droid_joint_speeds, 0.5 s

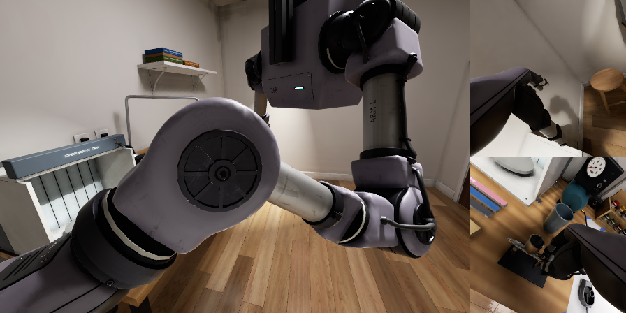R joints -26 34 112 11 -67 58, 320 -448 235, -14 17 -98, 75 -63 -21, 5, tips 14 38 124, 21 58 125, 5 58 125, -12 43 56, -28 40 51. L joints 17 23 110 23 -72 -1, 589 364 467, 29 3 -96, -95 16 -28, 96, tips 15 12 123, 26 -105 124, 5 -106 125, -16 -106 122, -40 -102 103. Torso joints 638. Base. Camera 468 512 664, -35 -89 -30, -92 39 -6

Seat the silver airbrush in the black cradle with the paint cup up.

[-0.13, -0.21, -0.05, -0.56, 0.34, 0.13, 1.00, 0.000, 0.000, 0.000, 0.000, 0.000, 0.000, 0.000, 0.000, 0.000, 0.000, 0.000, 0.000, 0.000, 0.000, 0.000, 0.00, 0.00, 0.00, 0.00, 0.00, 0.00, 0.00, 0.000, 0.000, 0.000, 0.000, 0.000, 0.000, 0.000, 0.000, 0.000, 0.000, 0.000, 0.000, 0.000, 0.000, 0.000, 0.000, 0.000, 0.000, 0.000]
